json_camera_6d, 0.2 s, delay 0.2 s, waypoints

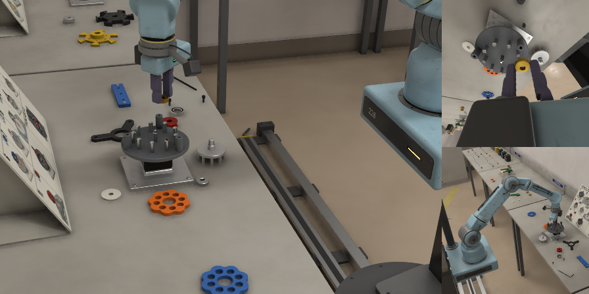R -116 -97 1377, -2 87 50, 53 -41 74, 23. Base. Camera 743, 2 -87 -49
{"arm": {"position": [-0.116, -0.097, 1.377], "rotation": [-0.845, -0.284, 0.453, 0.534, -0.409, 0.740], "gripper": 0.023}, "base": [0.000, 0.000, 0.000]}

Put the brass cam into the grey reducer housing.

{"arm": {"position": [-0.124, -0.083, 1.366], "rotation": [-0.675, -0.382, 0.631, 0.737, -0.320, 0.595], "gripper": 0.018}, "base": [0.000, 0.000, 0.000]}
